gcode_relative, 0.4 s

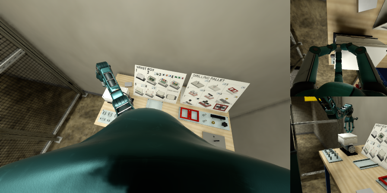R 552 317 177, -1 0 -100, -61 -79 0, 13, tips 0 -15 152, 13 7 152, -13 8 152. Base. Camera 94 1 853, 45 1 -89, 1 -100 0

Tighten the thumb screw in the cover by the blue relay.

G91 G1 X0.4 Y0.0 Z0.1 A0.3 B0.2 C0.0 S13.4
M100 (thumb) 0.0 -17.2 8.5
M100 (index) 22.1 12.0 13.8
M100 (middle) -21.7 12.2 13.8
